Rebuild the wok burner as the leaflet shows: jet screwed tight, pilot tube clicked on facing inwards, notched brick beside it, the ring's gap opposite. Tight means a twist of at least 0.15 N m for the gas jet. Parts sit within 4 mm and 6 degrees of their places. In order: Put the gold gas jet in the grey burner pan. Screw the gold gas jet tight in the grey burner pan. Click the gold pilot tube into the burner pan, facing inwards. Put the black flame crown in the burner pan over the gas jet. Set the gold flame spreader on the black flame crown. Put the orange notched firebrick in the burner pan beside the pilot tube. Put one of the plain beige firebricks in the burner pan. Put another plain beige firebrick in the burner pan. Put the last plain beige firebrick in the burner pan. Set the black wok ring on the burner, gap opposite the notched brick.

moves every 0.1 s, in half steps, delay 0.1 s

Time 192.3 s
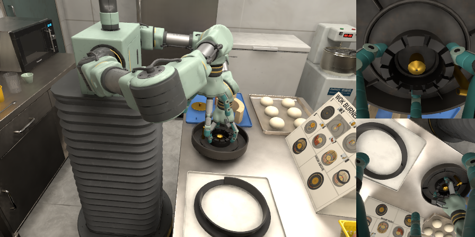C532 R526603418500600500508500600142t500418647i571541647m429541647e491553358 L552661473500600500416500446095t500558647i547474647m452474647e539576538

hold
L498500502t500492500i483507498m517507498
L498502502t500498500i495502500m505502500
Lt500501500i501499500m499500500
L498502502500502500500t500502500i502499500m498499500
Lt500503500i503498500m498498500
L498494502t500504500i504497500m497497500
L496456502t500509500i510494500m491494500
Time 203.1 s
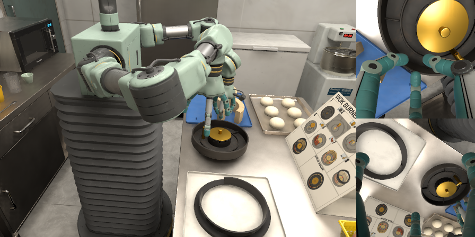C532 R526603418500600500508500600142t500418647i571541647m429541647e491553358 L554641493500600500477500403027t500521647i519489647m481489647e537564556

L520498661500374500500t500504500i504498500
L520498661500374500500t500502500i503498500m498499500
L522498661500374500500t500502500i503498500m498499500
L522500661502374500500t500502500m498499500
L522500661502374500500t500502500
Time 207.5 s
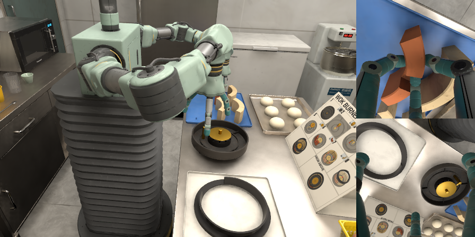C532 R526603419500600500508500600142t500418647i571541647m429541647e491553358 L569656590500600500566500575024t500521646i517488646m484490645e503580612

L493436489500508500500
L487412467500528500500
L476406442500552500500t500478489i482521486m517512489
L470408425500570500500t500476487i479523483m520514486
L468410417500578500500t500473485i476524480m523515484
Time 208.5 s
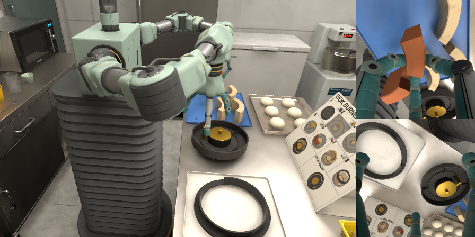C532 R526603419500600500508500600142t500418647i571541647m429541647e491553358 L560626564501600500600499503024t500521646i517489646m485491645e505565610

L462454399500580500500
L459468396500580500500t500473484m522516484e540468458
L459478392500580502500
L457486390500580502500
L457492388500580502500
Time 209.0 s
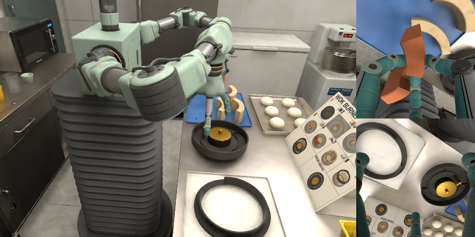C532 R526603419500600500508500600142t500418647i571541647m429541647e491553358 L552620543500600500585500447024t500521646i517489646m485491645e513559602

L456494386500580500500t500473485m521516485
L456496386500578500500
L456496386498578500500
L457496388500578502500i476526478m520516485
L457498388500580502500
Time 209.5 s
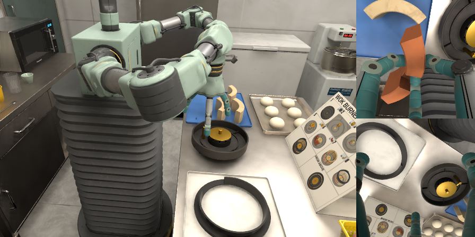C532 R526603419500600500508500600142t500418647i571541647m429541647e491553358 L543620519500600500543500410024t500521646i517489646m485491645e524556587

L457502390500580502500
L457510390500580500500
L457516392500580500500
L457524394500580500500
L459530396500580500500m519515486
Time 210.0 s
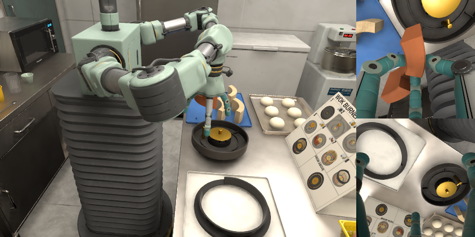C532 R526603418500600500508500600142t500418647i571541647m429541647e491553358 L535623496500600500486500401023t500521646i518489646m485491645e533555565

L460538398500580502500
L462542397500580500500
L460546400500580500500
L462544405498576500500
L471530435498554500500i476527478m518515487
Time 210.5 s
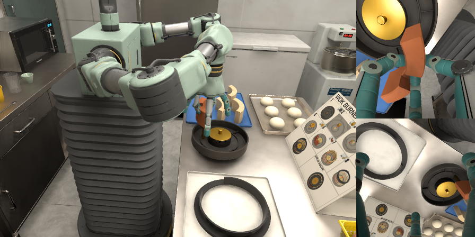C532 R526603418500600500508500600142t500418647i571541647m429541647e491553358 L527632474500600501434500425023t500521646i518489646m485491645e538558541

L485514467
L495500492
hold
hold
Lm517515488
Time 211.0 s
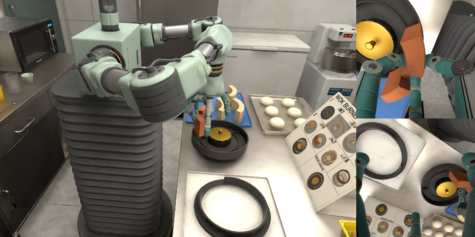C532 R526603419500600500508500600142t500418647i571541647m429541647e491553358 L525634469500600500425500434023t500521646i518489646m485491645e538560537

L496496500502500500500
L496498502
L498508504508498499500
L501518508510496497500
L501530508510496497500t500472484i477527478m516515488
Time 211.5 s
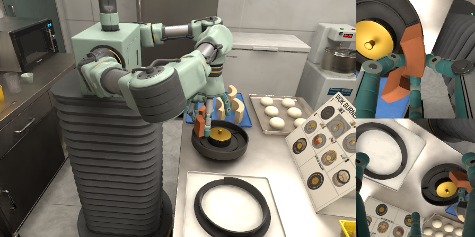C532 R526603418500600500508500600142t500418647i571541647m429541647e491553358 L525636470500600503426502433023t500521646i518489646m485491645e538560535

L501536506
L498530504
L498522502
L492526503
L488538503i477528478m515515489
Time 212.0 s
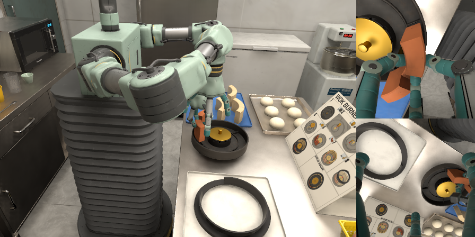C532 R526603418500600500508500600142t500418647i571541647m429541647e491553358 L526643470501600505426504432024t500521646i518489646m485491645e538564533

L490540505
L494532505
L498520502
L500512500
L500508500
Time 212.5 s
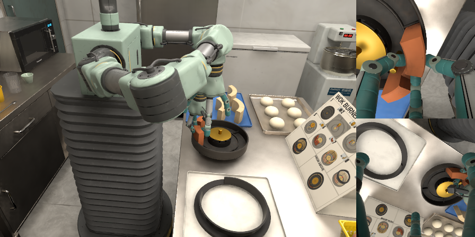C532 R526603418500600500508500600142t500418647i571541647m429541647e491553358 L525650470501600505426504432024t500521646i518490646m485492645e539569533

L500506502
L500502502
Li477527478m514515490
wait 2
L498500502500498500500t500485494i485513491m507508496
Lt500499500i499500500m501500500
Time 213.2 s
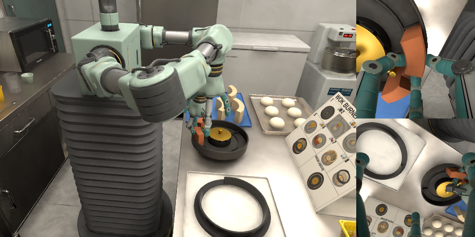C532 R526603418500600500508500600142t500418647i571541647m429541647e491553358 L525651470501600505426504432024t500522646i518490646m485492645e539569532

Lt500501500i501500500m499499500
L498494504t500502500i502499500m498499500
L501460506500498500500t500503499i503499499m497499499
L505422514500488500500t500499499i500501499m500501499
L522418542500460500500t500507500i507497500m492496501
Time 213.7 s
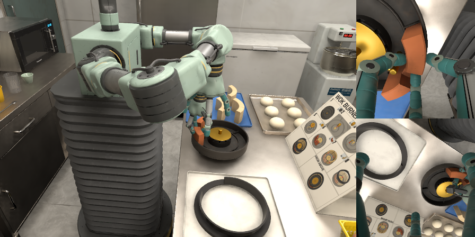C532 R526603418500600500508500600142t500418647i571541647m429541647e491553358 L526646471500600505428504431031t500526646i521488646m483490645e539566534

L540444576498424500500t500505500i505498500m493496501
L559480611498392498500t500507500i507496500m490494501
L569498630498374498500t500503500i504498501m494496501
L574508637498366498500t500503500i504497501m494496501
L574510639498364498500t500504500i504497500m495497500
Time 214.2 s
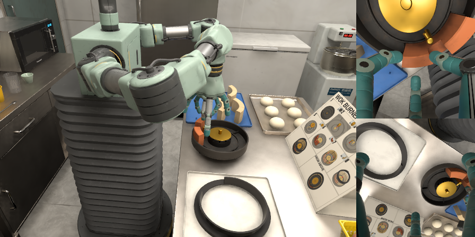C532 R526603419500600500508500600142t500418647i571541647m429541647e491553358 L537640491498600503491503400049t500533646i528484647m472484646e537566558

L574512637500364496500i503498500e461540633
L574512637500364496500t500503500i503498500m497498500
L574512637502364496500
L574510639502364496500t500503500i503498500m497498500
L574510639502364496500i502499500m498499500
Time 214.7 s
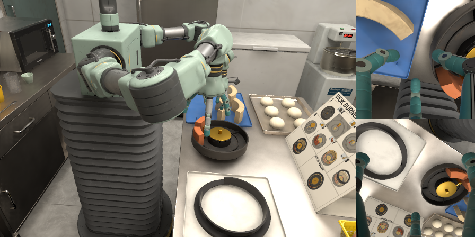C532 R526603418500600500508500600142t500418647i571541647m429541647e491553358 L553643520498600500578501438059t500538646i532481647m468481646e527573584

L571510632502370496500
L550506594502408496500
L525502550502450498500
hold
hold
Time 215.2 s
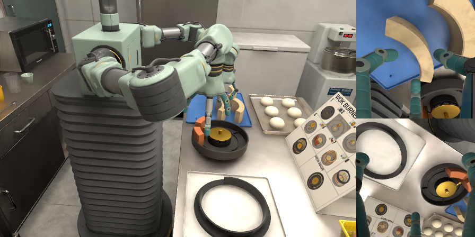C532 R526603419500600500508500600142t500418647i571541647m429541647e491553358 L563645538500600500600500494062t500539646i533481647m467481646e521576593

hold
hold
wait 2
L498500500
hold
hold
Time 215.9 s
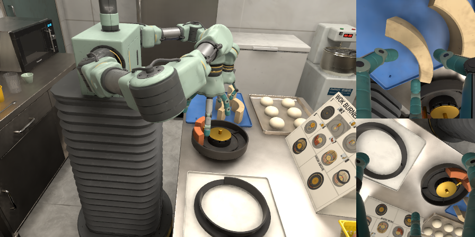C532 R526603419500600500508500600142t500418647i571541647m429541647e491553358 L563645538500600501600500494062t500539646i533481647m467481646e521576593

L496530496498500500500
L495558494
L495578494
L498572498
L498548500
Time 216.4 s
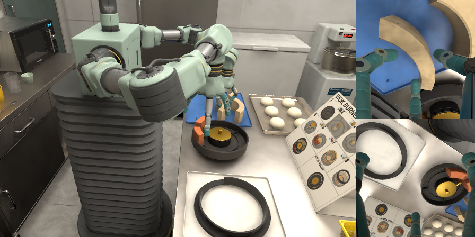C532 R526603419500600500508500600142t500418647i571541647m429541647e491553358 L563654537500600500600500494062t500539646i533481647m467481646e522582592

L496526500t500496500i496502500m503502500
Lt500488500i490506500m510506500
L498500500i490506500
Lt500488500i490506500m510506500
L500498500500502500500t500503500i489506500m510506500
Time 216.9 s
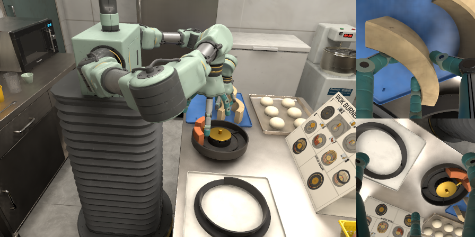C532 R526603419500600500508500600142t500418647i571541647m429541647e491553358 L563659537500600500600500493043t500530647i525486647m475485646e522585592

L502498500500500500500i490506500m510507500
L504498500t500492497i494504497m505504497
L506496499t500477493i484511489m515510490
L504496500t500468487i475516480m524515481
Lt500469486i476517481m524517482
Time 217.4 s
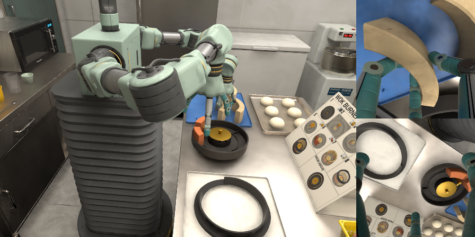C532 R526603419500600500508500600142t500418647i571541647m429541647e491553358 L564659537500600500600500493024t500528647i510489643m488489643e522585591

Li483517486m518516486
Li485516487m516516487
hold
L498496500
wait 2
L498458496500496500500
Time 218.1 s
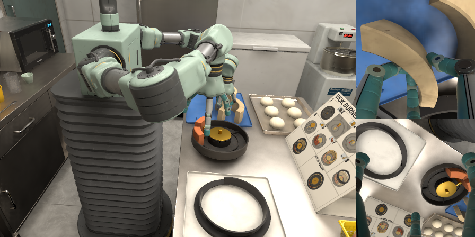C532 R526603419500600500508500600142t500418647i571541647m429541647e491553358 L564659537500600500600500493018t500526646i505489641m494489641e522585591

L495424488500488500500
L492408465500464500500
L484420439500440500500
L480442418500420498500
L479452408502408498500
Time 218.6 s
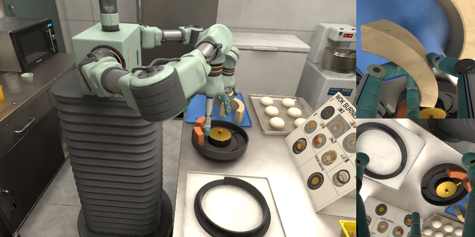C532 R526603419500600500508500600142t500418647i571541647m429541647e491553358 L563646529500600500598500521018t500526646i505489641m494489641e525579588

L478458404502404498500
L478460402502402500500
L478460402500402500500
L476460404500402500500
L476460404500402500500
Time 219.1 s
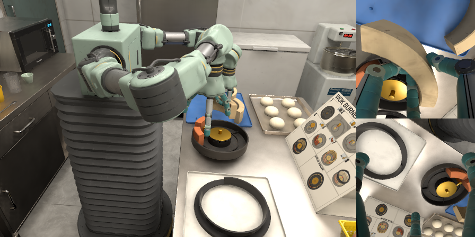C532 R526603418500600500508500600142t500418647i571541647m429541647e491553358 L559638508501600501561499579018t500526646i505489641m494489641e532580573

L479462410502408500500
L483472435500434500500
L491484467500464500500
hold
hold
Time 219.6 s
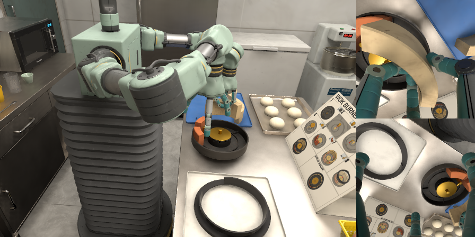C532 R526603418500600500508500600142t500418647i571541647m429541647e491553358 L556634496500600502522498597018t500526646i505489641m494489641e536581562

hold
hold
hold
L500498500504498498500
L500502502506498497500
L500506502506498497500
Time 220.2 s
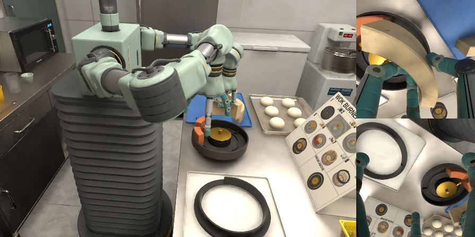C532 R526603418500600500508500600142t500418647i571541647m429541647e491553358 L556634496500600502522498598018t500526646i505489641m494489641e536581562

L498508502
L498516502
L498528500
L498546500
L498560500
